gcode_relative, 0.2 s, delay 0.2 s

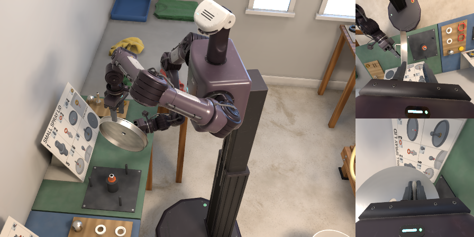R 418 -157 171, 98 16 -13, -10 -18 -98, 10. L 424 -36 417, -1 0 -100, 53 85 0, 44. Base. Camera 412 1090 1476, -15 -71 -69, -99 16 5

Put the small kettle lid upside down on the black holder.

T1 G91 G1 X0.9 Y8.9 Z2.7 A2.7 B-1.7 C-0.6 S0.0
T2 G91 G1 X-2.4 Y-11.0 Z-3.3
